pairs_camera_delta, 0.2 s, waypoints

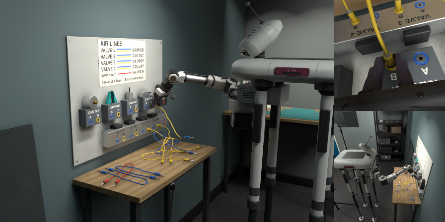R -76 -40 2037, -49 74 45, -51 17 -84, 22. Base. Camera 1491, 0 -98 -19

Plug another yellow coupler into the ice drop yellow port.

position x=+7 y=+1 z=-5 rotation rx=+0.2 ry=-0.1 rz=-0.2 grip=-22 | base forward=+0 left=+0 turn_left=+0.0
